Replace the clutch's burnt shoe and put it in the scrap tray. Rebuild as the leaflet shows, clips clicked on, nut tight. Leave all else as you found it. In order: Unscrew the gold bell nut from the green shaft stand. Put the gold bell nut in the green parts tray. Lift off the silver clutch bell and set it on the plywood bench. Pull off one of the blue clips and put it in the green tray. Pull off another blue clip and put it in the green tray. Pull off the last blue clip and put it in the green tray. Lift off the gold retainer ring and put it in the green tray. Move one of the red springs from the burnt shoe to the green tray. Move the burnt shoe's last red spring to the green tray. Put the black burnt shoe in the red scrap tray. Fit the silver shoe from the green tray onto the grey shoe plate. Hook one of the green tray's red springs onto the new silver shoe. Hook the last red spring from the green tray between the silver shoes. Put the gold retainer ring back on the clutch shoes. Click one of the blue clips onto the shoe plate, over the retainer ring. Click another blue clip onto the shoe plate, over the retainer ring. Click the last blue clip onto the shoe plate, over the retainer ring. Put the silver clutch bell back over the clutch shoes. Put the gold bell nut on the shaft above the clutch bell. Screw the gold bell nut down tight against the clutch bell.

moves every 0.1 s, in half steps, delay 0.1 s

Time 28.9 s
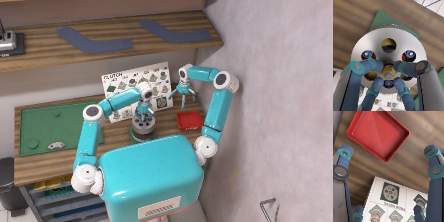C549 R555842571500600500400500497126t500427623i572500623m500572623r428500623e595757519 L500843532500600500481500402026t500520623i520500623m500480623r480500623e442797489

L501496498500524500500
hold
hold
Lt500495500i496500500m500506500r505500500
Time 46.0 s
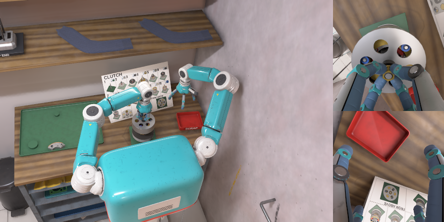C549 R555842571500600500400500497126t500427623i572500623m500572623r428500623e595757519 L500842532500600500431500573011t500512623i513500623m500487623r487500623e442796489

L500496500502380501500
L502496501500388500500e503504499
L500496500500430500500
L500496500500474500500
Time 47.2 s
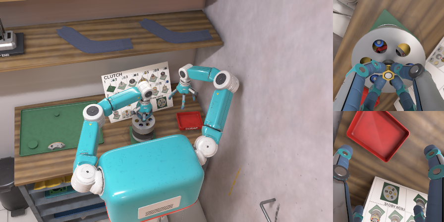C549 R555842571500600500400500497126t500427623i572500623m500572623r428500623e595756520 L500842532500600500400500496016t500515624i515500623m500485623r485500623e442796489

L501496498500592500500t500506499i505500500m500494500r495500500
L501496498500608500500t500504499i504500500m500495500
L501496498500616500500t500502500m500497500
L501496498500618500500i501500500
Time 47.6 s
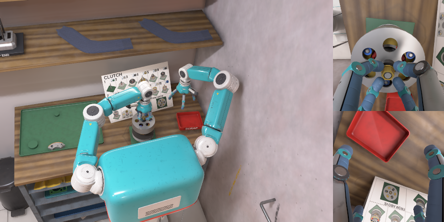C549 R555842571500600500400500497126t500427623i572500623m500572623r428500623e595756520 L500842533500600500418500558026t500520623i519500623m500480623r481500623e443796489

L501496498500616500500
L499496497500616500500
L499496497500616500500
L501498498500616500500e500508500
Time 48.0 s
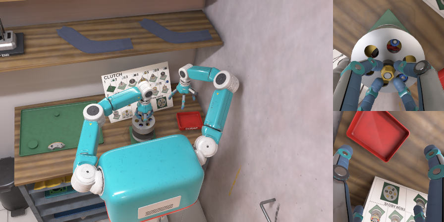C549 R555842571500600500400500497126t500427623i572500623m500572623r428500623e595756520 L500842532500600500492500600027t500520623i520500623m500479623r480500623e443795489

Re501504498 L501498498498618499500
L501496498498618499500
L499496497500616500500
L501494498501616498500
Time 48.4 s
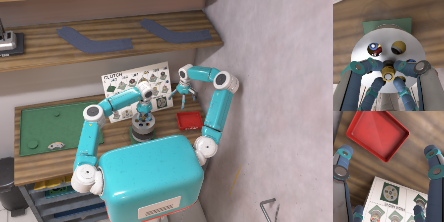C549 R555843571500600500400500497126t500427623i572500623m500572623r428500623e595757519 L500843532500600499571501570027t500520623i520500623m500479623r480500623e443797489

L502496497500616500500
L501498498500616500500
L501498498500616500500
L499496497500618500500
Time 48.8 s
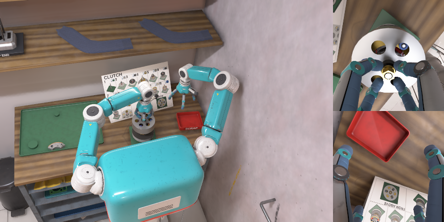C549 R555842571500600500400500497126t500427623i572500623m500572623r428500623e595757519 L500842532500600500600500491027t500520623i520500623m500479623r480500623e442796489

L499496497500618500500
L500496500500616500500
L500496500500614500500
L501496498500618500500
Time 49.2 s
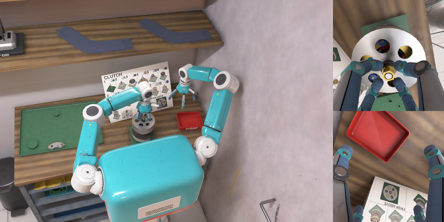C549 R555842571500600500400500497126t500427623i572500623m500572623r428500623e595757519 L500842532500600500557500418027t500520623i520500623m500479623r480500623e442796489

L499496497500616500500
L501496498500608500500
L501496498499568502500
L501496498499526502500
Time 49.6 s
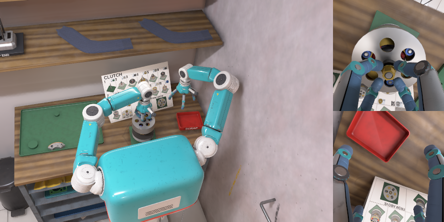C549 R555842571500600500400500497126t500427623i572500623m500572623r428500623e595757519 L500842532500600500476500403027t500520623i520500623m500479623r480500623e442796489

hold
hold
Lt500496500i496500500m500503500r504500500
Lt500495500i495500500m500504500r505500500
Lt500495500i495500500
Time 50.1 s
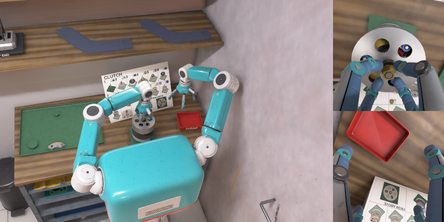C549 R555843571500600500400500497126t500427623i572500623m500572623r428500623e595757519 L500842532500600500465500406026t500520623i520500623m500480623r480500623e443796489

Lt500495500i495500500m500504500r505500500
Lt500495500i495500500m500504500r505500500
Lt500500499i499500500m500504500r503500500
Lt500501499m500504500r500500499
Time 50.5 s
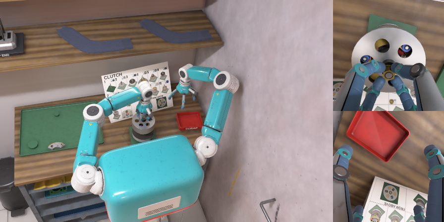C549 R555842571500600500400500497126t500427623i572500623m500572623r428500623e595757519 L500842532500600500465500406017t500514624i515500624m500484623r485500624e443796489

Lm500505500r500500499
L501498498500492500500t500499500i498500499m500501500r502500499
L499496497500450500500t500493497i488500494m500509495r512500495
L499496497500406500500t500487493i480500489m500517489r521500489
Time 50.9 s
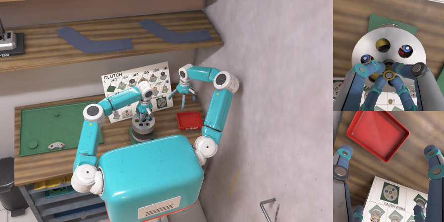C549 R555842571500600500400500497126t500427623i572500623m500572623r428500623e595757519 L500842532500600500472500404015t500515623i515500624m500487624r485500623e443796489

L501496498502386501500t500483490i474500484m500523484r526500484e497506498
L501496498502382501500m500522485
L502494497501380498500i476500485m500520487
L502494497501378498500
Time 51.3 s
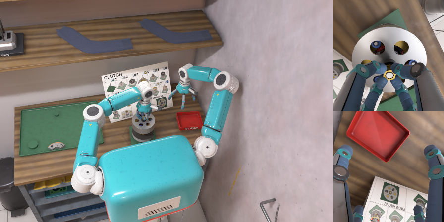C549 R555842571500600500400500497126t500427623i572500623m500572623r428500623e595757519 L500842533500600500553500415011t500514623i513500623m500489622r487500623e443796489

L503494495500380500500m500519488
L505494496502380501500
L504494498502380501500
L504494498501380498500
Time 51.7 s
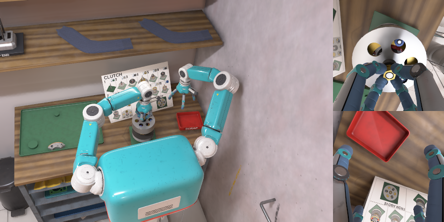C549 R555842571500600500400500497126t500427623i572500623m500572623r428500623e595757519 L499842532499600500599501489011t500514623i513500623m500489622r487500623e442796489

L506494499501380498500e500506500
L504494500502380501500
L504494500502380501500
L504494500503380499500
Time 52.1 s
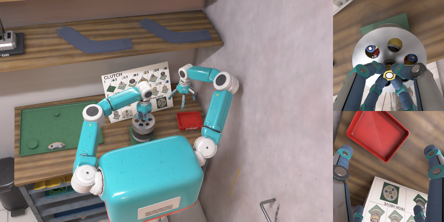C549 R555842571500600500400500497126t500427623i572500623m500572623r428500623e595757519 L499842532499600500571501570011t500514623i513500623m500489622r487500623e442796489

L503494502501378498500
L503494502500380500500
L503494502502380501500
L501494503502380501500e501504498
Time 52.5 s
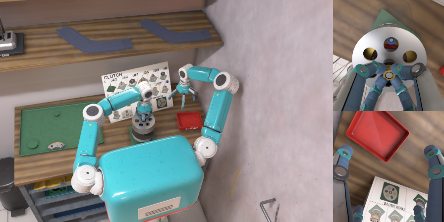C549 R555842571500600500400500497126t500427623i572500623m500572623r428500623e595757519 L500842532500600499489501599011t500514623i513500623m500489622r487500623e442796489

L501492503503378499500
L499490502500378500500
L499488502500380500500m500518489
L499490502502388501500
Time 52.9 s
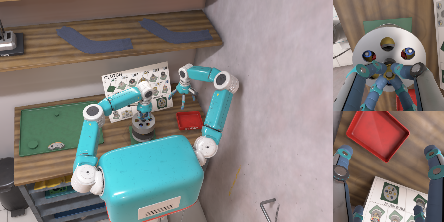C549 R555843571500600500400500497126t500427623i572500623m500572623r428500623e595757519 L500842532500600499416500553011t500514623i513500623m500490622r487500623e442796489

L499492502502428501500
L498494499500474500500
hold
hold
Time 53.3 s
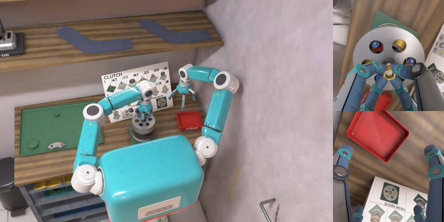C549 R555843571500600500400500497126t500427623i572500623m500572623r428500623e595757519 L500841532500600500401500513011t500514623i513500623m500490622r487500623e443795489

L498486499
L498478499
L493478500
L484482499t500483490i477501485m500516490r524501484
L461488498500500500500
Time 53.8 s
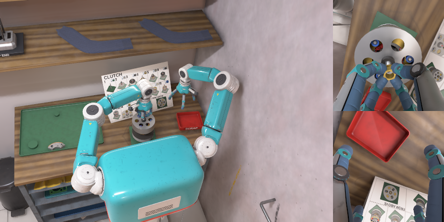C549 R555842571500600500400500497126t500427623i572500623m500572623r428500623e595757519 L499838532500600500401500513011t500514623i513500623m500490622r487500623e442793489

L437494498500498500500
L413496499
L397498500500498500500
L389504502
